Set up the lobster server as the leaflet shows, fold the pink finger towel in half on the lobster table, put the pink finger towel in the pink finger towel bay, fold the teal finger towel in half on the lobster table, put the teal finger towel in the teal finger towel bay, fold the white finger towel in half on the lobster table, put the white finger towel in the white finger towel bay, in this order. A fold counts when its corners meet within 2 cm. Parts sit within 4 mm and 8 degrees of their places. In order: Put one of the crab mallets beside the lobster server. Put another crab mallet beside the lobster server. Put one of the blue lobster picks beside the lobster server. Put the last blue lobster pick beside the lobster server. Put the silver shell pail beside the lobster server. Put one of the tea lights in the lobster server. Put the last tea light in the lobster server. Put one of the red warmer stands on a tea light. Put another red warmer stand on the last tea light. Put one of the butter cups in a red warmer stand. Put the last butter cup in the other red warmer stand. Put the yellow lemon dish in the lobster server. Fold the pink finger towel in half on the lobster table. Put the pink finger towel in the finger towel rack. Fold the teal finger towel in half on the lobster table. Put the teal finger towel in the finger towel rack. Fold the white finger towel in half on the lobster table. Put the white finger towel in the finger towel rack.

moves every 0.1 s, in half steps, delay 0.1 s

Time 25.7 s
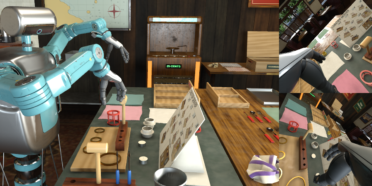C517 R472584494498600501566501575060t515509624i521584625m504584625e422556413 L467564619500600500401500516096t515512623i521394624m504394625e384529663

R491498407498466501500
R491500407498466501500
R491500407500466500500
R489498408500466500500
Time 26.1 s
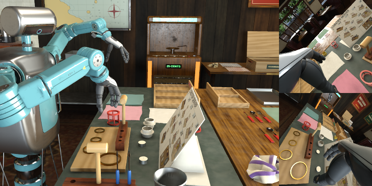C517 R469584474498600500546501589060t515509624i521584625m504584625e411559406 L467564619500600500401500516096t515512623i521394624m504394625e384529663

R489498408499466498500
R489500408497466499500
R491502407498466501500i501500500
R491508411498468501500
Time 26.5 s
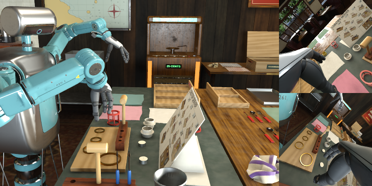C517 R467584454499600500523500597060t515509624i521584625m504584625e405560403 L467564619500600500401500516096t515512623i521394624m504394625e384529663

R492526428499474498500
R495542449497480499500
R498548472498488501500
R499546489
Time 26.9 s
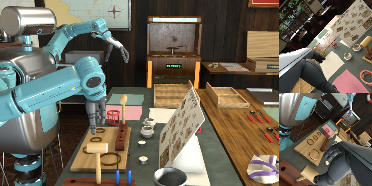C517 R466590441500600500505500600060t515509624i521584625m504584625e402561402 L467564619500600500401500516096t515512623i521394624m504394625e384529663

R499538498e494500496
R499528498
R500514500
hold
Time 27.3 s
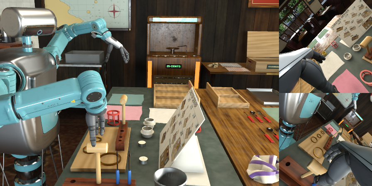C517 R465597440499600500504500600060t515509624i521584625m504584625e401562402 L467564619500600500401500516096t515512623i521394624m504394625e384530663

hold
hold
R500506500
R501514502
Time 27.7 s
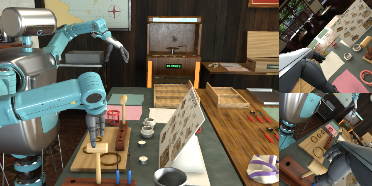C517 R465598440499600500504500600060t515509624i521584625m504584625e401562402 L467564619500600500401500516096t515512623i521394624m504394625e384530663

R501524502
R503530501
R502528499
R500520500
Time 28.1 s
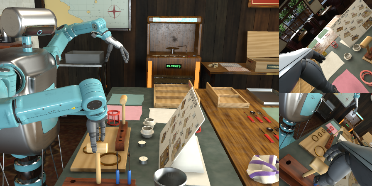C517 R466603440499600500504500600060t515509624i521584625m504584625e401563402 L467564619500600500401500516096t515512623i521394624m504394625e384530663

R500510500
R500504500
hold
hold
Rt500503500i500497500m500497500
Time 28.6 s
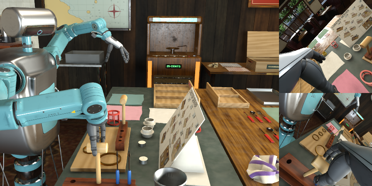C517 R466605440499600500504500600060t515509624i521584625m504584625e401564401 L467564619500600500401500516096t515512623i521394624m504394625e384530663

Rt500505500i500494500m500495500
Rt500505500
Rt500505500i500495500m500495500
Rt500504500i500495500m500495500
Rt500504500i500495500m500495500
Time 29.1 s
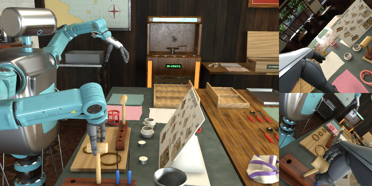C517 R466605440499600500504500600047t515515624i521577625m504578625e401564401 L467564619500600500401500516096t515512623i521394624m504394625e384530663

Rt500504500i500496500m500495500
Rt500504500i500496500m500495500
Rt500504500i500496500m500495500
Rt500504500i500496500m500495500
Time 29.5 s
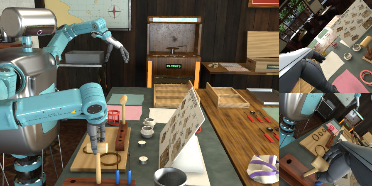C517 R466604440499600500504500600037t515519624i521572625m504571625e401564401 L467564619500600500401500516096t515512623i521394624m504394625e384530663

Rt500505500i500496500m500495500
Rt500505500i500496500m500495500
Rt499500500i500496500m500501500
Rt500506499i500498500m500498499
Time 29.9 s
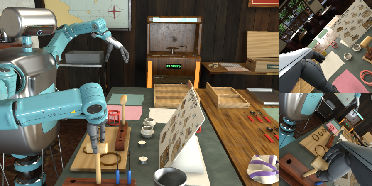C517 R466604440499600500504500600031t516522625i521568625m504567626e401564401 L467564619500600500401500516096t515512623i521394624m504394625e384530663

Rt501517496i499493498m501495498
Rt502526492i499487496m501491497
Rt502527492i499485495m500490497
Ri499484495m500489497
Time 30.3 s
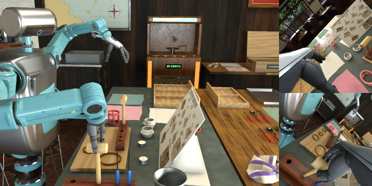C517 R466604440499600500504500600028t516524624i521567625m504568625e401564401 L467564619500600500401500516096t515512623i521394624m504394625e384530663

R500496500m500489496
R500490500t502526492
R500482500i500484495
R503474501
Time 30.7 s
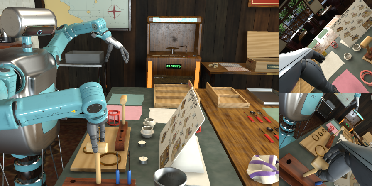C517 R466603440499600500504500600027t516524624i520567625m504567625e401563402 L467564619500600500401500516096t515512623i521394624m504394625e384530663

R503468501
R500468500
R500468500
R500466500
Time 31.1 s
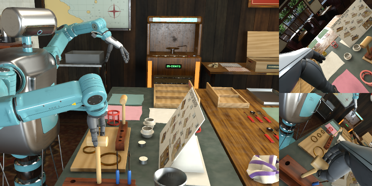C517 R466597440499600500504500600027t515524624i521567625m504567625e402562402 L467564619500600500401500516096t515512623i521394624m504394625e384530663

R500462504500502500500
R501454511500504500500
R502458528500512500500
R507474552500522500500
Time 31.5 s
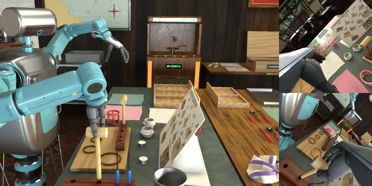C517 R466588442499600500507500600027t515524624i521567625m504567625e403560402 L467564619500600500401500516096t515512623i521394624m504394625e384530663

R511488568500530500500
R511494574500534500500
R510498575500534500500e508492503
R510500575500534500500
